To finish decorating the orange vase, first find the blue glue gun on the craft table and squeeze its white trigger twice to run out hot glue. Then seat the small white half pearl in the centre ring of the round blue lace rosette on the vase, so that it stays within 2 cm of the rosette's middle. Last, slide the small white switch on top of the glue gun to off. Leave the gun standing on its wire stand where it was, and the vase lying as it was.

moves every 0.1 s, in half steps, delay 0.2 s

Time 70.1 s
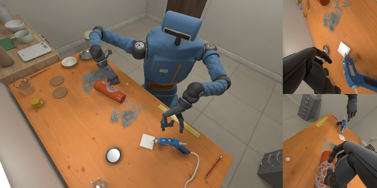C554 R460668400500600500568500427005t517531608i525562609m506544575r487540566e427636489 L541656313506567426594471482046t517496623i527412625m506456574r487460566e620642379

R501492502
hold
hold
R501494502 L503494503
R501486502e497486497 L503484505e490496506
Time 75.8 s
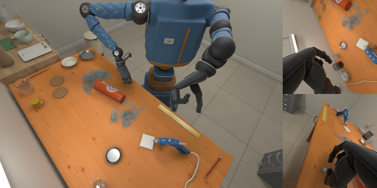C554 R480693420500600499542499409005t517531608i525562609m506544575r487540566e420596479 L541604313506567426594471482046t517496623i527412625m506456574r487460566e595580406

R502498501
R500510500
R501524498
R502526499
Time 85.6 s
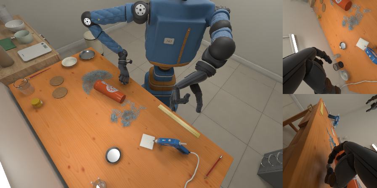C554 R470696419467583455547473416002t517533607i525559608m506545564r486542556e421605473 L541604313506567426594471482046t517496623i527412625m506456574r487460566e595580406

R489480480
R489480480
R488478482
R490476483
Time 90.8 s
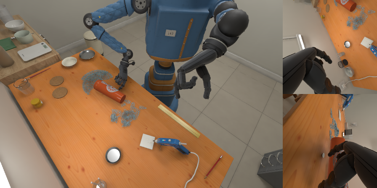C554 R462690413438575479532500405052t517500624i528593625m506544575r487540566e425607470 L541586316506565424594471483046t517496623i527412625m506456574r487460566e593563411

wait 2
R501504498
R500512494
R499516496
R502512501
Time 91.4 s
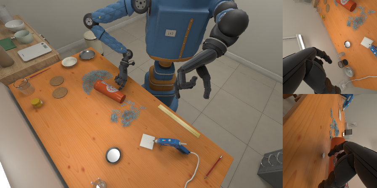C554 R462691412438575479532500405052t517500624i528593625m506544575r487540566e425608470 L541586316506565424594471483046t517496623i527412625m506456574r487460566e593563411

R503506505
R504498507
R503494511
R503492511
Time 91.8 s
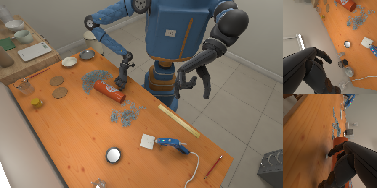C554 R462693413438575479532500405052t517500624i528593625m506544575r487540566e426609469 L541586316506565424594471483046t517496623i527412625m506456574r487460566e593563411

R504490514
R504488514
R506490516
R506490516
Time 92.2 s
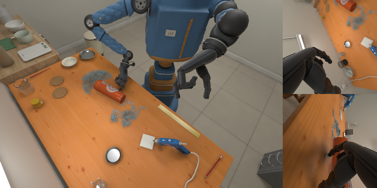C554 R463692415438575479532500405052t517500624i528593625m506544575r487540566e425608470 L541586316506565424594471483046t517496623i527412625m506456574r487460566e593563411

R504492516
R504494514
R506494514
R506494516
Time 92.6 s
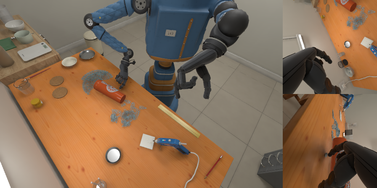C554 R463691418438575479532500405052t517500624i528593625m506544575r487540566e425608471 L541586316506565424594471483046t517496623i527412625m506456574r487460566e593563411

R504494516
R504492514
R504486509
R503482505
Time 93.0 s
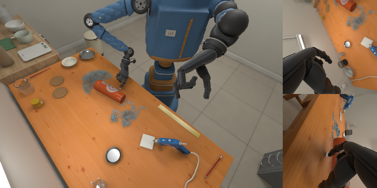C554 R464690421438575479532500405052t517500624i528593625m506544575r487540566e425607472 L541586316506565424594471483046t517496623i527412625m506456574r487460566e593563411

R503486503
hold
hold
hold
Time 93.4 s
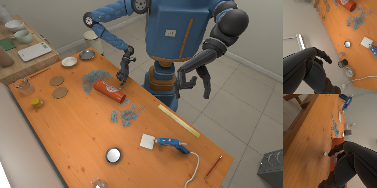C554 R465688422438575479532500405052t517500624i528593625m506544575r487540566e424606472 L541586316506565424594471483046t517496623i527412625m506456574r487460566e593563411

R497500489
R492504477
R490508470
R490510468
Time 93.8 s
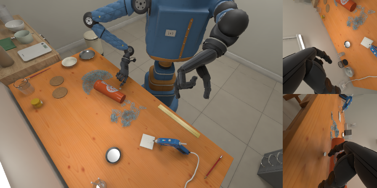C554 R463689418438575479532500405052t517500624i528593625m506544575r487540566e424606472 L541586316506565424594471483046t517496623i527412625m506456574r487460566e593563411

R494514476
R498516487
R501514496
R502508501
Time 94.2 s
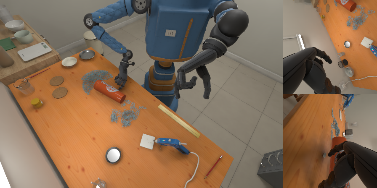C554 R462692413438575479532500405052t517500624i528593625m506544575r487540566e425608470 L541586316506565424594471483046t517496623i527412625m506456574r487460566e593563411

R502504507
R504500509
R504498514
R506498516
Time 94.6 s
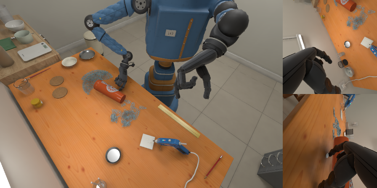C554 R462694414438575479532500405052t517500624i528593625m506544575r487540566e425609470 L541586316506565424594471483046t517496623i527412625m506456574r487460566e593563411

R507498519
R507498521i500499500
R507498521
R507498521
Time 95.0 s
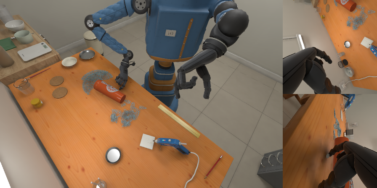C554 R463694418438575479532500405052t517500624i528593625m506544575r487540566e425609471 L541586316506565424594471483046t517496623i527412625m506456574r487460566e593563411

R508498523
R508498523
R507498521
R505498518
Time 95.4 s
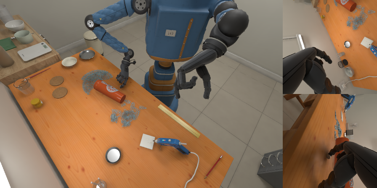C554 R464694422438575479532500405052t517500624i528593625m506544575r487540566e425610472 L541586316506565424594471483046t517496623i527412625m506456574r487460566e593563411

R505498512i500499501
hold
hold
Ri500499500
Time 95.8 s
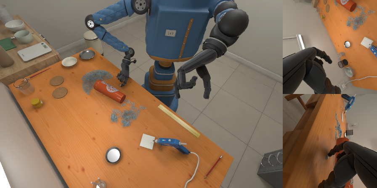C554 R465693424438575479532500405052t517500624i528593625m506544575r487540566e425610473 L541586316506565424594471483046t517496623i527412625m506456574r487460566e593563411

R502496501t500502500
R501484498t500506497i499494496
R498470491502500499500t500510490i499490490
R499472489505498489500t500512485i499489486
R501480490509494476500t500510487i499490488
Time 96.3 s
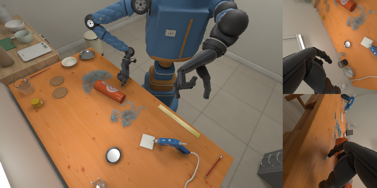C554 R465690423439577480532500405038t517509618i527583619m506544575r487540566e425608473 L541586316506565424594471483046t517496623i527412625m506456574r487460566e593563411

R501488488513494470500t500510493i499490493
R503494488513494468500t500510497i499490497
R503498488514494466500t500511499i499490499
R503500488514494466500t500509500i499495500
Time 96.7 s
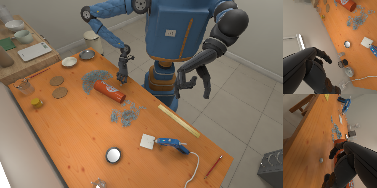C554 R466689420459590485537502407018t517522608i526570609m506544575r487540566e422596475 L541586316506565424594471483046t517496623i527412625m506456574r487460566e593563411

R501502488512494466500t500506500i499495500
R501504488512492466500t500499500i500499500
R503506488513494468500t501499498i500493497m500500498r500500499
R503508490512494472500t500498500i500498500m500500501r500500501
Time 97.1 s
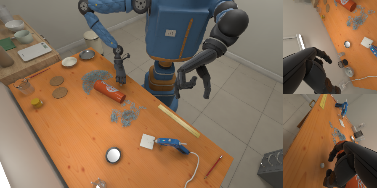C554 R467690418480598492541501409009t517529608i526565609m506544575r487540566e420588477 L541586316506565424594471483046t517496623i527412625m506456574r487460566e593563411

R502508492509494476500t500503500m500500501
R502506494505496481500t500505499i500497499m500500499r500500499
R503504497503498490500t500501500i500500501m500501500r500499500
Rt500501499i500498499m500500499r500500499
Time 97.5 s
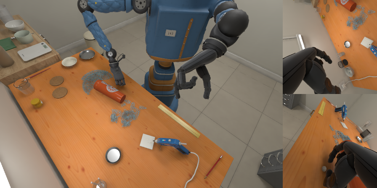C554 R467693416500600500545500411005t517531607i525561608m506544574r487540566e420588476 L541586315506565424594471483046t517496623i527412625m506456574r487460566e593563411

Rt501506498i500494498m500500498r500500498
Rt500500501i500501501m500500501r500500501
Rr500500501
hold
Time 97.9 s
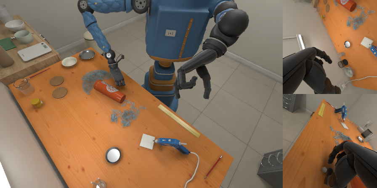C554 R468693415500600500545500411002t518532607i525559608m506544574r487540566e421589476 L541586316506565424594471483046t517496623i527412625m506456574r487460566e593563411

R503498505
Ri500501500
hold
hold
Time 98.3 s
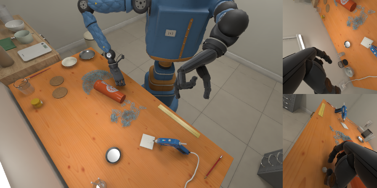C554 R468693416500600500545500411007t517530608i525562609m506544575r487540567e420589476 L541586316506565424594471483046t517496623i527412625m506456574r487460566e593563411

hold
R501512504
R501524502
R501524502
R501518502
R501512502
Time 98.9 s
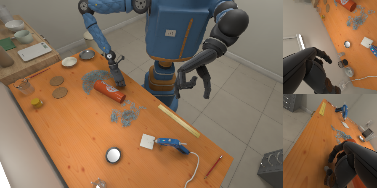C554 R468697416500600500545500411007t517530608i525562609m506544575r487540567e421592475 L541586315506565424594471483046t517496623i527412625m506456574r487460566e593563411

R501506502
hold
hold
Rt500503500i500497500 L505498505
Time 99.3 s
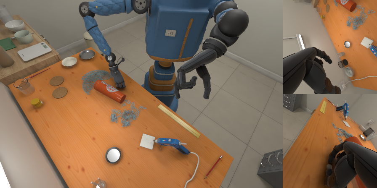C554 R468699416500600500545500411007t517530607i525562609m506544575r487540567e421593475 L541586316506565424594471483046t517496623i527412625m506456574r487460566e593563411

Rt500505500i500495500
hold
Ri500495500
Rt500500499i500499499m500500499
Rt501503498i500496498m500500497r500500498
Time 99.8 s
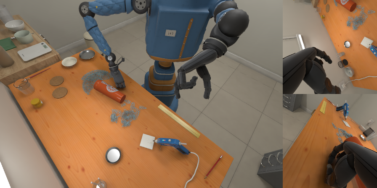C554 R468699416500600500545500411002t517533608i525559609m506544575r487540567e421593475 L541586316506565424594471483046t517496623i527412625m506456574r487460566e593563411

Rt501506497i500494496r500500497
Rm500500497r500500497
Rt501507498i499493497m500500497r500500497
Rm500500497r500500497
Rm500500497r500500497
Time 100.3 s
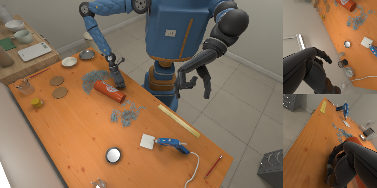C554 R468699416500600500545500411002t517533607i525558609m506544572r487540563e421594475 L541586316506565424594471483046t517496623i527412625m506456574r487460566e593563411

hold
R501496504m500500497r500500497
R501492504
R501488502t501507497m500500497r500501498
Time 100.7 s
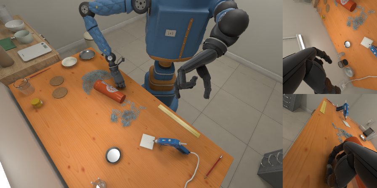C554 R468699416500600500545500411002t517533608i525558609m506544568r487540560e421593475 L541586316506565424594471483046t517496623i527412625m506456574r487460566e593563411

R502486501
R501488502m500501498r500501499
R501490504
hold
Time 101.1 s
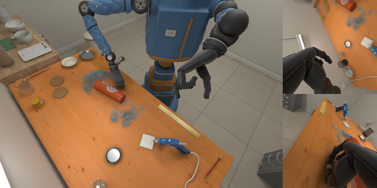C554 R468697416500600500545500411002t517533608i525558609m506544565r487541558e421592475 L541586316506565424594471483046t517496623i527412625m506456574r487460566e593563411

Rm500500499r500501499
hold
hold
R501498502497500503500
R501496504492500506500
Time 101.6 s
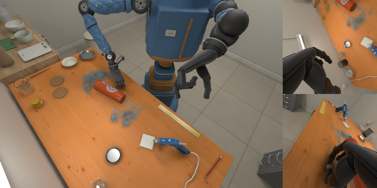C554 R468697416499600500545500411002t517533608i525558609m506545563r486542556e421591475 L541586315506565424594471483046t517496623i527412625m506456574r487460566e593563411

R503496505487500509500t501506497i499494497
R501496504482500512500t501503499i500497499
R501498502500500500500t499498503i500502503m500499512r500498510
Rt499501503i500499503
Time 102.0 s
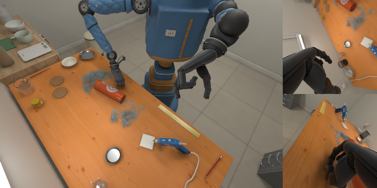C554 R468696416493599491545495411000t518539605i524551606m506545564r487542557e421592476 L541586316506565424594471483046t517496623i527412625m506456574r487460566e593563411

Rt500502502
R501496502t500502500i500500501
Rt501503498i500497498m500500499
Rt501505497i500495497m500500497r500500498
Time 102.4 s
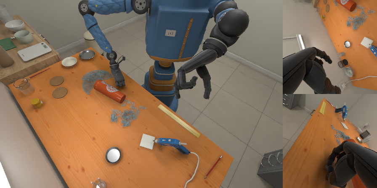C554 R468696416496600495545497411000t517539608i524552609m506544575r487540566e421591476 L541586315506565424594471483046t517496623i527412625m506456574r487460566e593563411

R502494501501506498500t501503498i500497498
R500488500503516497500t500497500i500504500m500499500r500500499
R500486500505524497500t500491500i501510500m500500502r500500502
R500490500504528495500t500491501i501511501
R500494500504526495500
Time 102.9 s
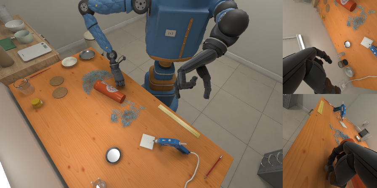C554 R467695416497600497538498407000t517539607i524553608m506544573r487540565e421591476 L541586315506565424594471483046t517496623i527412625m506456574r487460566e593563411

R500492500503524497500m500500501
R500492500502516499500
hold
hold
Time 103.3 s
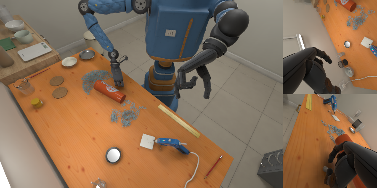C554 R467694415500600500519500402006t517531608i525562609m506544575r487540567e421591476 L541586315506565424594471483046t517496623i527412625m506456574r487460566e593563411

R503498503500500500500
hold
R501500502
R503512505
R503520505
R501520502
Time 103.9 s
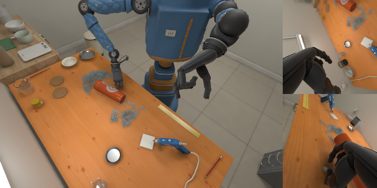C554 R467694415500600500518500402006t517531608i525563609m506544575r487540567e421592476 L541586316506565424594471483046t517496623i527412625m506456574r487460566e593563411

R501514502
R503508503
R501504502
hold
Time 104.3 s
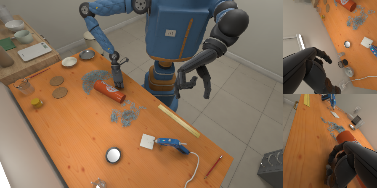C554 R468699416500600500518500402006t517531608i525563609m506544575r487540567e421595475 L541586315506565424594471483046t517496623i527412625m506456574r487460566e593563411

hold
R499498502
R498496501t500499500
hold
R499498502
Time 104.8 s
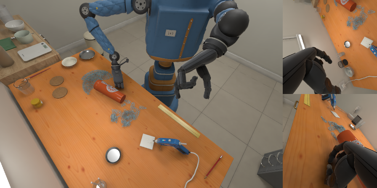C554 R467699416500600500518500402006t517531608i525562609m506544575r487540567e421595475 L541586315506565424594471483046t517496623i527412625m506456574r487460566e593563411

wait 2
Rt500503500i500497500
Rt500505500i499495500
Ri499495500
Rt500503500i499495500
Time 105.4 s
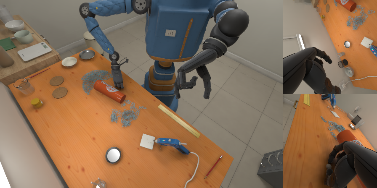C554 R467699416500600500518500402002t517533608i525559609m506544575r487540567e421595475 L541586315506565424594471483046t517496623i527412625m506456574r487460566e593563411

R501500502t500499499i500498499
Rt501502498i500496497m500500498r500500499
R501500502t501505497i499494496m500500497r500500497
Rt501507498m500500497
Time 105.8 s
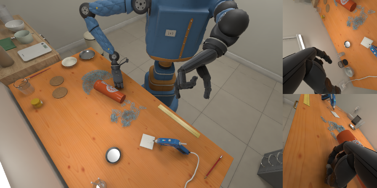C554 R467699416500600500518500402002t517532607i525558609m506544575r487540566e421595475 L541586316506565424594471483046t517496623i527412625m506456574r487460566e593563411

Rt501507497i499493497m500500497r500500497
Rm500500497r500500497
Rm500500497r500500497
Rm500500497r500500497
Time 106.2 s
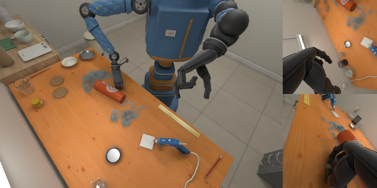C554 R467699416500600500518500402002t517532607i525558609m506544570r487541563e421595475 L541586316506565424594471483046t517496623i527412625m506456574r487460566e593563411

hold
Rm500500497r500501497
hold
Rm500500497r500501498
hold
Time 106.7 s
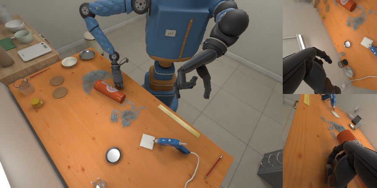C554 R467699416500600500518500402002t517532607i525558609m506544566r487541559e421595475 L541586316506565424594471483046t517496623i527412625m506456574r487460566e593563411

Rm500501498r500501499
R501496502
R501492502
R502488501
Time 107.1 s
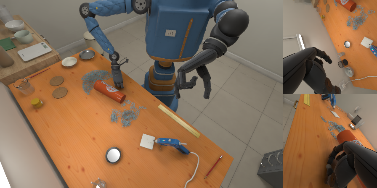C554 R467699416500600500518500402002t517532607i525558609m506545564r486542557e421595475 L541586316506565424594471483046t517496623i527412625m506456574r487460566e593563411

R502486501
R501488502
R501488502
hold
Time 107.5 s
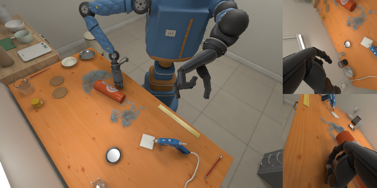C554 R467697416500600500518500402002t517532607i525558609m506545563r486543557e421593475 L541586316506565424594471483046t517496623i527412625m506456574r487460566e593563411

hold
hold
R501498502498500501500
hold
